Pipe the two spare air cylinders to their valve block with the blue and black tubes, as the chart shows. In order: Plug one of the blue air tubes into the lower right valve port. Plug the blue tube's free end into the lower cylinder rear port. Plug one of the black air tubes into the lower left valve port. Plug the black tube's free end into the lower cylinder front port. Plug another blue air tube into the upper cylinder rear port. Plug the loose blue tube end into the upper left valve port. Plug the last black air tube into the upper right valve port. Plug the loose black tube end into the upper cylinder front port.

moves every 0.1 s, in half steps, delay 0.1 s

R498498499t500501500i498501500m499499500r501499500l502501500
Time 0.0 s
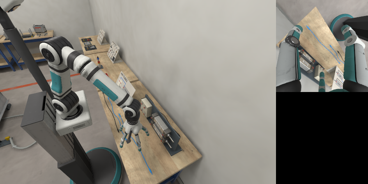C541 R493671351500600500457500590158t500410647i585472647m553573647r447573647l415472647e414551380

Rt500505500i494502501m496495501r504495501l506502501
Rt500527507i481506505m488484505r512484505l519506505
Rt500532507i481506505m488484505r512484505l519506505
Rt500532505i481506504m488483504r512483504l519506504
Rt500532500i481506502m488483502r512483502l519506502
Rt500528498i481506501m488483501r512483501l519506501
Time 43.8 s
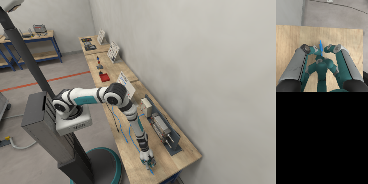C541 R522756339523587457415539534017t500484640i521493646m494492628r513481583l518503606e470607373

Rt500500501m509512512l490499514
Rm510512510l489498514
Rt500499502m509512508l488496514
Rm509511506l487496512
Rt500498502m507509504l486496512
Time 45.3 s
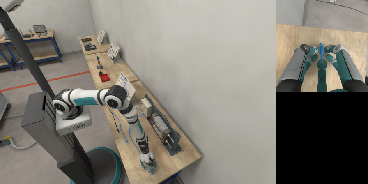C541 R524761336526587459412539528026t500478647i521493646m512516646r512483593l481494646e471611370

R501510498
R498512499
R498512499
R500512500
R498510499m500502501
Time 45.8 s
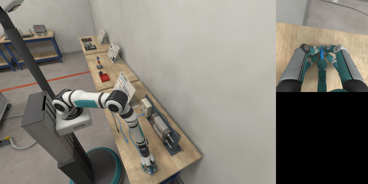C541 R525765334527587460412540526026t500478647i521493646m512515646r512483593l482494646e472616368

Rm500504502l496500502
Rm499507503l494501504
R498508499m498510504l493502504
Rt500506500i494502500m491496499l507505499
Rm488488490l516506490
Rm489488490l515506490
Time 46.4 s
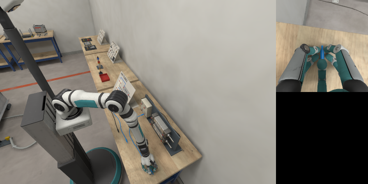C541 R525766334528587459412540526021t500480647i519494647m510512646r512483593l486495645e472617369

Rm495496495l507504494
Rt500502500i498501500m494498498l505506496
Rt500503500i496501500l505505497
Rt500504499i495501500m494497497l506505496
Rt500504498i495500499l508505495
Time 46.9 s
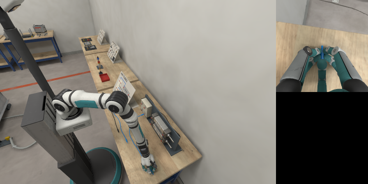C541 R526766334528587459412540526016t500484647i516496648m508509643r512483593l490496642e472617369

hold
Rt500499500i500499499m494496496
Rt500498499i500498498m494495496l510505493
Ri501497498l511505492
Rt500500498i500497498
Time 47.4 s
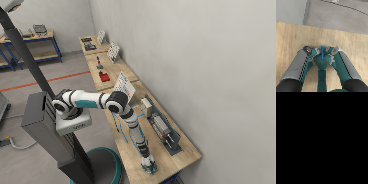C541 R525766334528587459412540526017t500483646i517495647m508509643r512483593l490496642e472617369

R498496501t500503498i498498498m493496496l510506493
R497470503500498500500t500505498i497499499
R497444512498494501500
R492440535493484504500
R486454561489474507500
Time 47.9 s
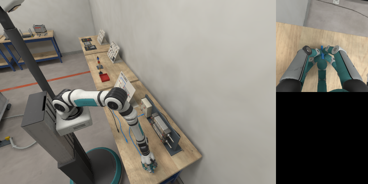C541 R525759336528587459411539522016t500486644i516493645m509510644r512483593l491497641e471612369

R486468575488468507500
R486476577486466504500
R484480575486464504500
R486480575489464503500
R486480575493464502500
